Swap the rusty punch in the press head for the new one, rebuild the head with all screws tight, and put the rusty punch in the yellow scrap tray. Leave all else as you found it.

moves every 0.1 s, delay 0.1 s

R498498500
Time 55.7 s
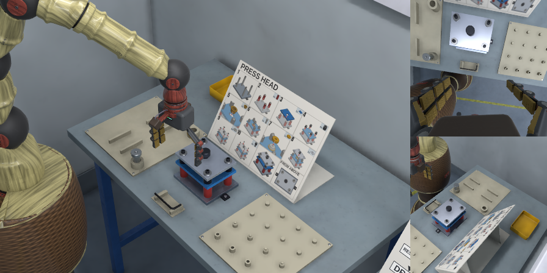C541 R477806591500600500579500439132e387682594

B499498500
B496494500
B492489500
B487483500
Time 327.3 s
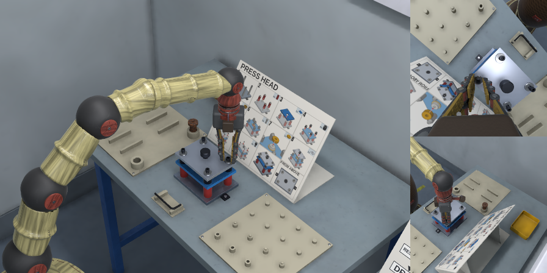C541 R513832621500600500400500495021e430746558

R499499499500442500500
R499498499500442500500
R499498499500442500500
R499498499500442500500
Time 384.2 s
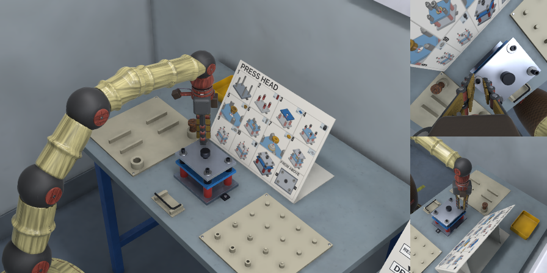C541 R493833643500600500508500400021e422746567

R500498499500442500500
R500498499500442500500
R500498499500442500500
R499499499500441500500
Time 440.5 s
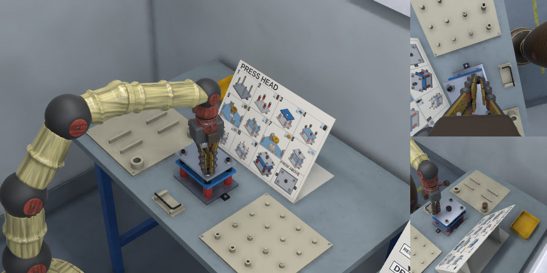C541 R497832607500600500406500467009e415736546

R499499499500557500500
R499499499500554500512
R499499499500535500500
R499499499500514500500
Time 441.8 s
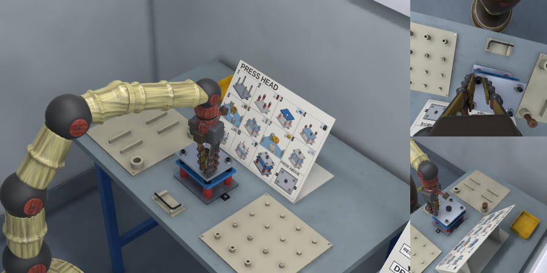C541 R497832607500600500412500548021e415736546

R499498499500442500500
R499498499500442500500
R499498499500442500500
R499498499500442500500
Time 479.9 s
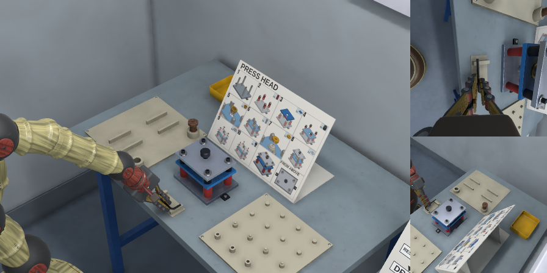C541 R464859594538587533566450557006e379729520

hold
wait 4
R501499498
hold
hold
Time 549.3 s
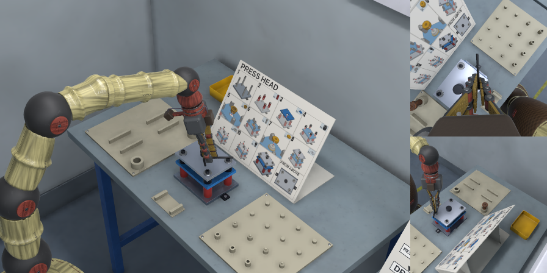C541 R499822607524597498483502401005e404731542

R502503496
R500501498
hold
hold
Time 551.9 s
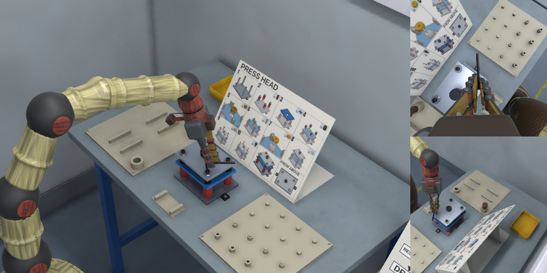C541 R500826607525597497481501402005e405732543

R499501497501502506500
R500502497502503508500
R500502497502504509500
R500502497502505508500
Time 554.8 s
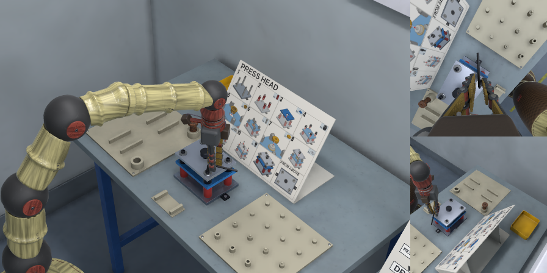C541 R502828605501599514476513404017e415734542

R504499495529502496500
R502499495530502493500
R500500496530503492500
R498500497530503492500
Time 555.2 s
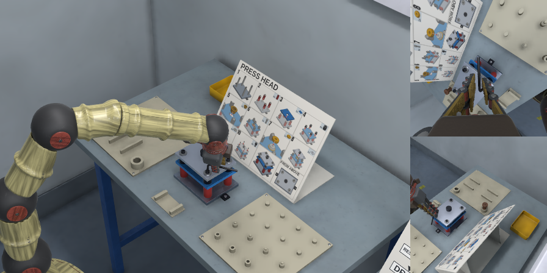C541 R504828604505585552476552418017e409732531

R498500497528503492500
R499500497523502493500
R499500498517502495483
R500500499510501497500
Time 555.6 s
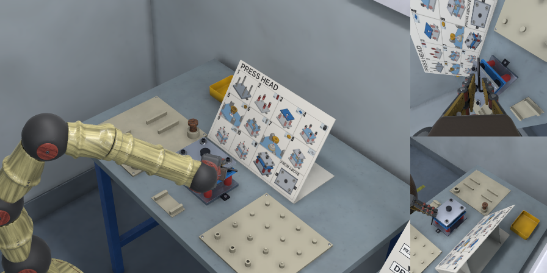C541 R504828603515557581480582446017e407735526

R499499500
hold
hold
hold
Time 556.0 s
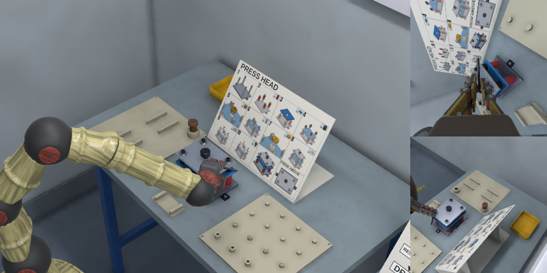C541 R505829602517550585482587453006e408736525

hold
hold
hold
hold
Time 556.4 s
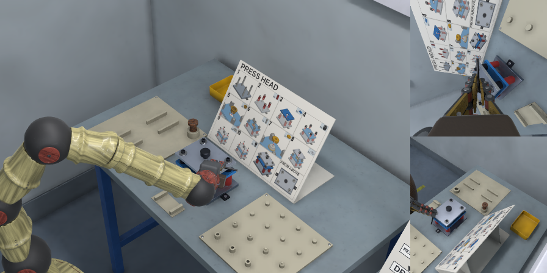C541 R505829602517550585482586453005e407736525

hold
hold
R497498499
hold
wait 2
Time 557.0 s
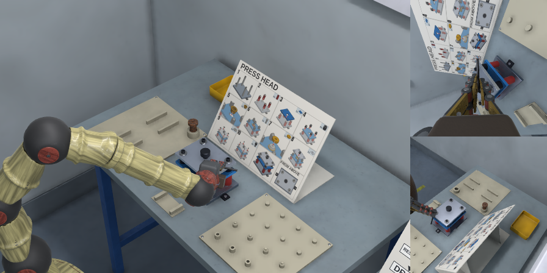C541 R504829602518550585482587453005e407736525

R497496500499500497500
R496494500498500493500
R496492499
R498491499
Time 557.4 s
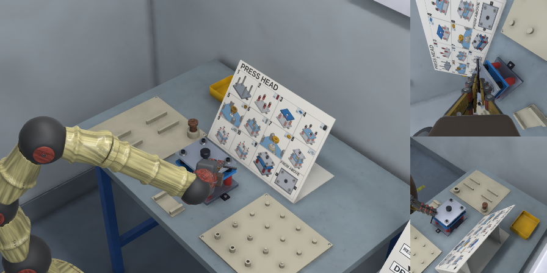C541 R504828602521550584487587452005e404735525

R499494500500499500500
R500497500
hold
hold
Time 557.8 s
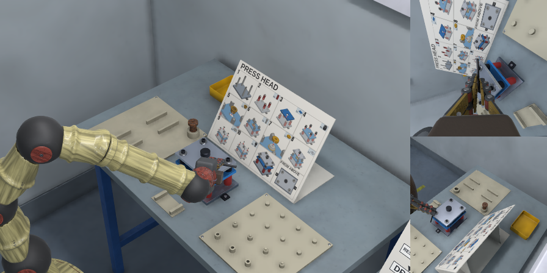C541 R504826602521550584488587452005e403735525

R498490502496494501500
R497483505492487501500
R495483506487480501500
R490487506485475501500
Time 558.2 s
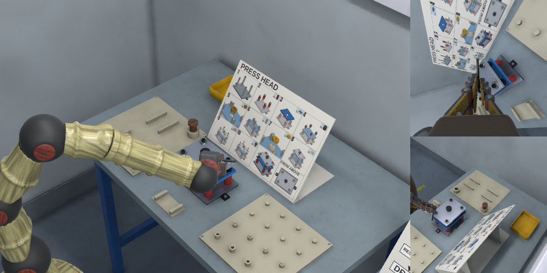C541 R503822604510557582494582444005e405734525

R486491505483473500500
R482494504483472498500
R478496504483472496500
R476498503483472494500
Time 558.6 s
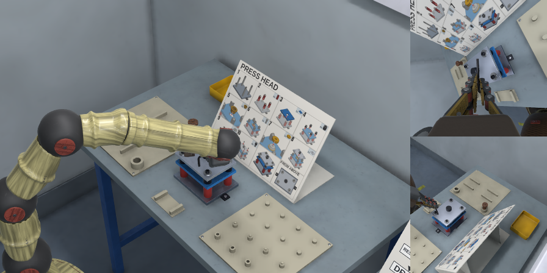C541 R497819606482575563522566428005e414735530

R474499502484472492500
R473500501485472491500
R472502500486472490500
R472503499487472489500
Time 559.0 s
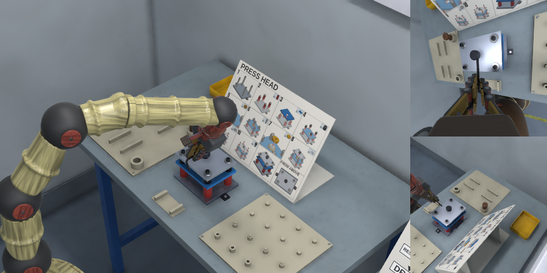C541 R487820606472590534558544431005e415734536

R472507497489472487500
R474511496490472486500
R476515495492472485500
R479517495493472484500
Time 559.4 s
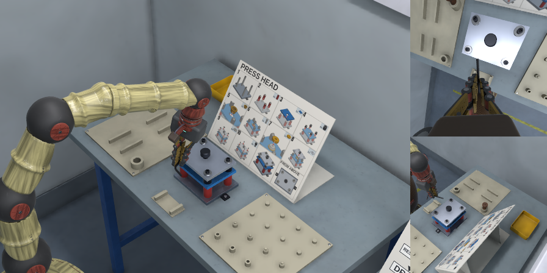C541 R476824605483598509588519458005e406732539

R482519494495472483500
R485519493497473483500
R487520492499473483500
R488521491500473483500
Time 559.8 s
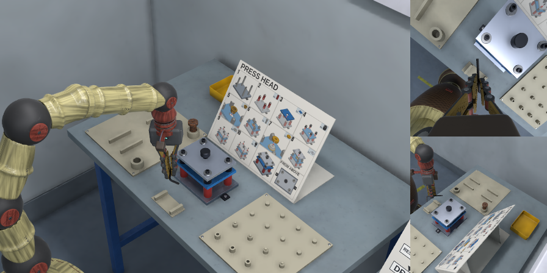C541 R468834603507600500600493497005e394730534

R490521490502473483500
R492521489504473484500
R493521488506473484500
R495521487508473485500
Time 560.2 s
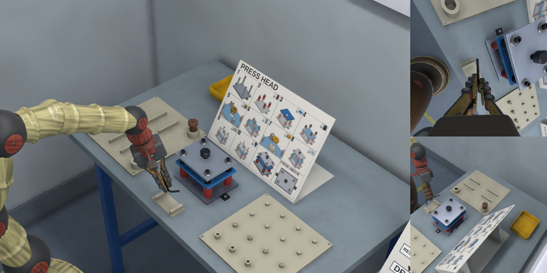C541 R464844599529595512588469536005e382730524

R496522488508477488500
R498522490507483491500
R500519494504491495500
R501514497501497498500
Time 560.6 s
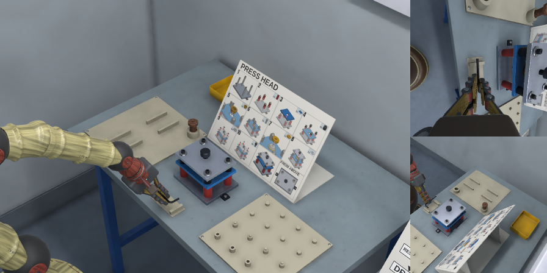C541 R463854595538587532567450556005e374732516

R501507499
R500501499
hold
hold
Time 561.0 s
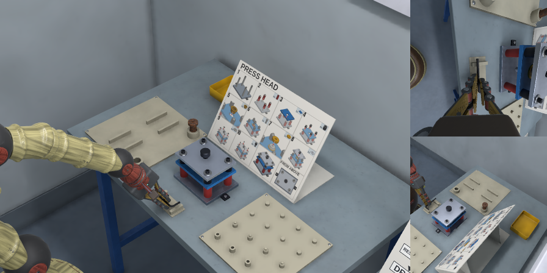C541 R463857595538587532566450556005e376733517

hold
hold
R501499498
R502499498
hold
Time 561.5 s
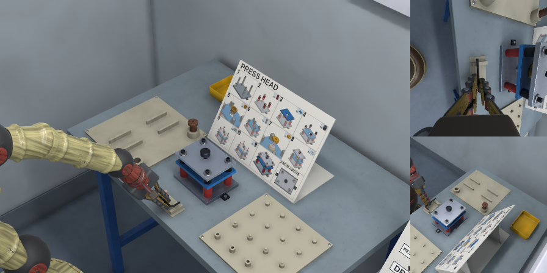C541 R463857594538587532566450556005e376733517

hold
hold
R500499499
R500500500
R500501500
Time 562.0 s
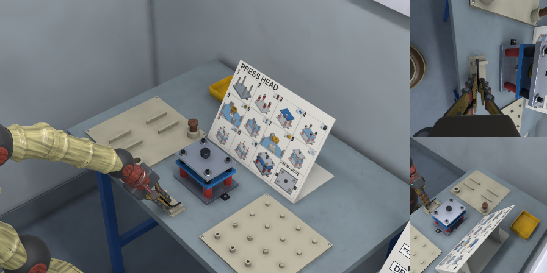C541 R464857594538587532566450556005e376733517

R500503499
R500503499
R500503499
R500502499
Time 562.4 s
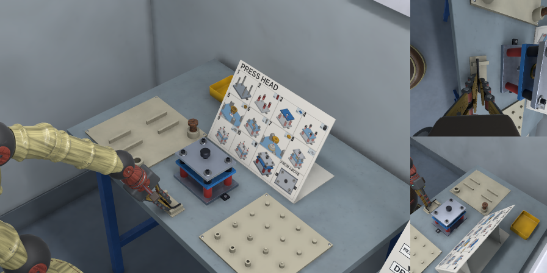C541 R464859595538587532566450556005e377733518

hold
R500498499
hold
hold
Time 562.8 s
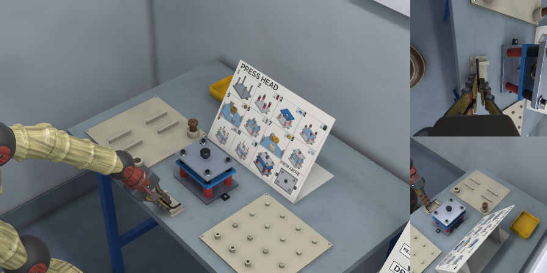C541 R464859595538587532566450556005e377733518

hold
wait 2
R499499499500500500511
hold
hold
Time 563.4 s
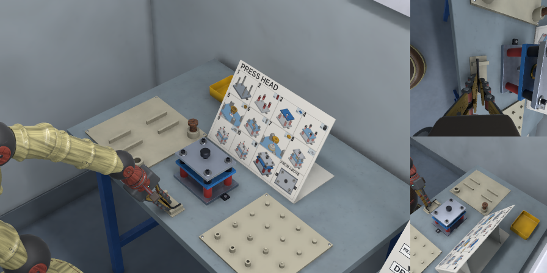C541 R464859595538587532566450556005e377733518

hold
hold
hold
hold
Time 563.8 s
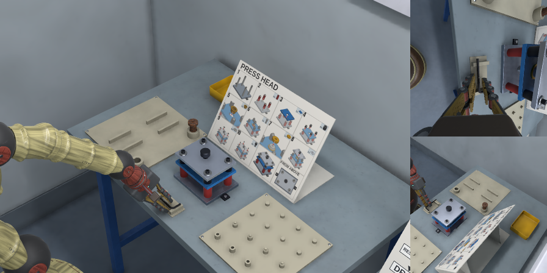C541 R464859595538587532566450556017e377733518

hold
R496487495
R492474492501500500533
R493459493501501500500
R497450496500502502500
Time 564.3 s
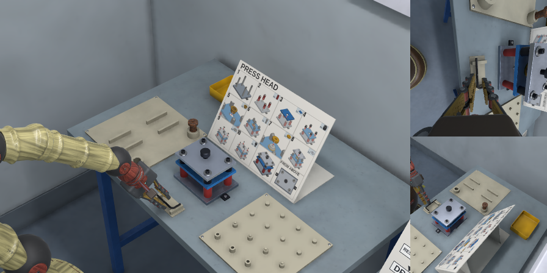C541 R462852593538586533566450556017e372732514

R501445499499506504500
R501445500500509506500
R501445500500510506500
R501444499501511506500
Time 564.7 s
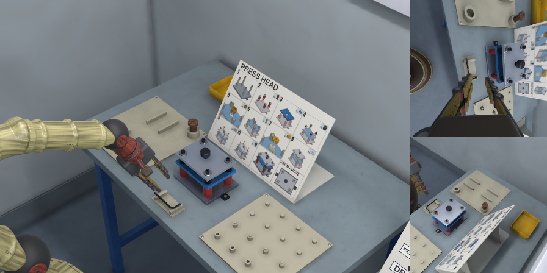C541 R461829592536588530574453549037e364731507

R501444501501511507500
R501444503501511507500
R503446509501511506500
R505448515502511506500
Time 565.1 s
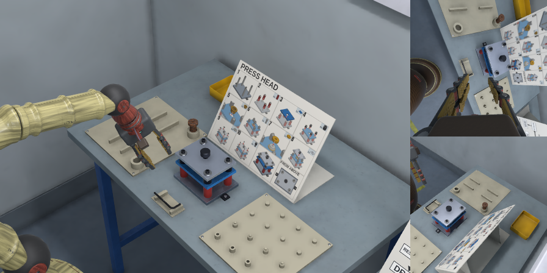C541 R461805594532591525585460535050e363728506

R507452524502510506500
R509457532502510506500
R511465539503511506500
R512473544504511505500
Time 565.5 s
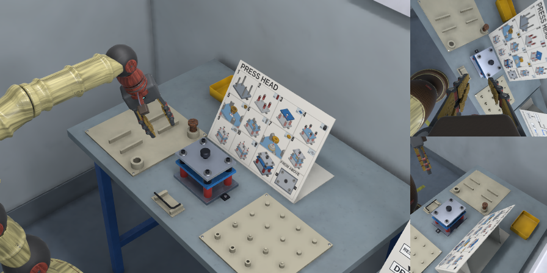C541 R464785605528593523592467521050e371725513

R513480548504510505500
R513486550504510505500
R514493552504511505500
R514498553505511504500
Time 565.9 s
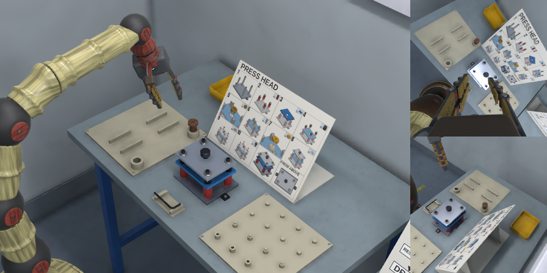C541 R469778626524594523597474504050e385725528

R513503553505510504500
R513508551505510504500
R513516549506511504500
R512523546506511503500
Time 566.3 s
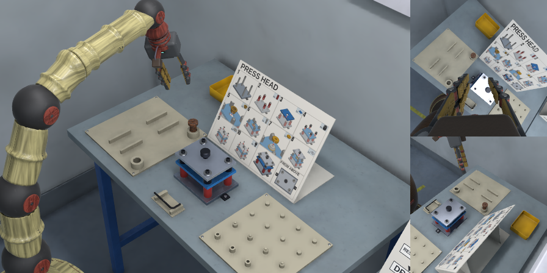C541 R474780649521594525597481487050e397729546

R510531541506510503500
R509538536506510503500
R509544529507511503500
R507548523507511503500
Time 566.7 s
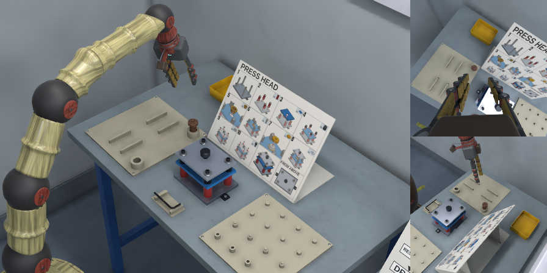C541 R478795667521594528595488471050e405735559

R505550518506510502500
R504552514506510502500
R503553510507511502500
R502553506507510502500
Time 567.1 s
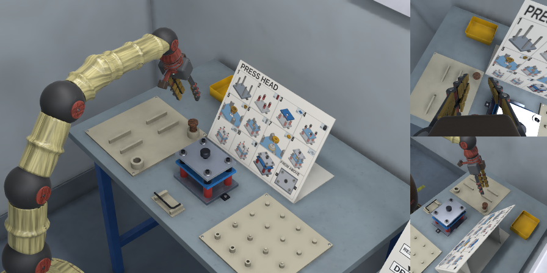C541 R480817675522592533589495455050e408740564

R501548503505508501500
R500541501504506501500
R500530500
R500519498501501500500
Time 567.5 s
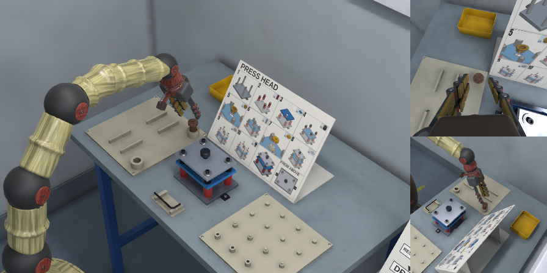C541 R481836677524590536584500446050e409743567

R500508498
R500502498
hold
hold
R503508503
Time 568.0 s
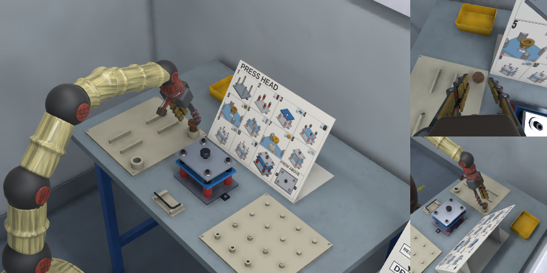C541 R481840677524590537584500446050e410744567

R505517506
R505519506
R504512505
R502504501
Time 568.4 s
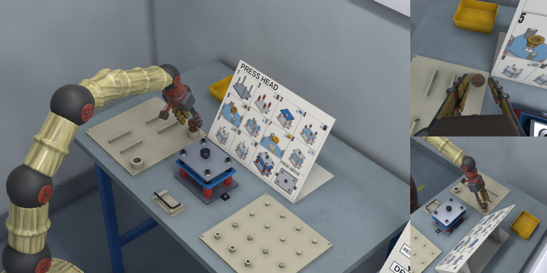C541 R482846679524590536584500446050e412747571

hold
hold
R500498499500500500474
R500499499
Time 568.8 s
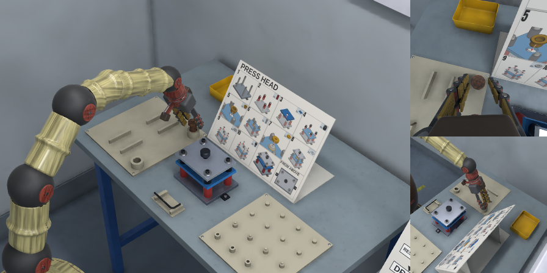C541 R483847680524590537584500446050e412748572

hold
hold
hold
hold
